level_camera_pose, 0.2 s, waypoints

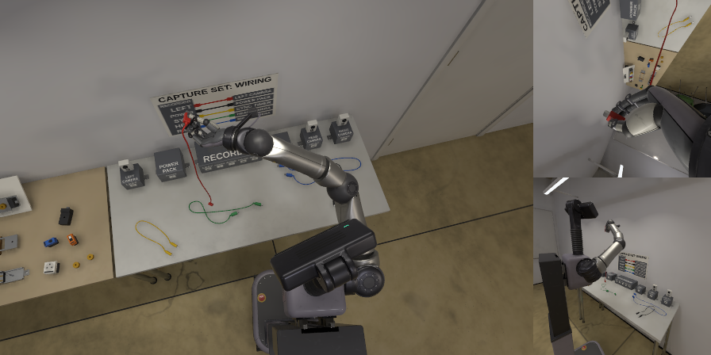R -193 785 483, -80 -39 46, -50 85 -14, 8, tips 13 28 104, 20 48 106, 5 49 106, -8 35 51. Base. Camera 1514, 1 93 38, 100 -1 0
R452696371420461546450585486008t500500500i500500500m500500500r500500500 B500500500

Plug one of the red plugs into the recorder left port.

R452696371420461546450585486000t501507498i500496499m500496498
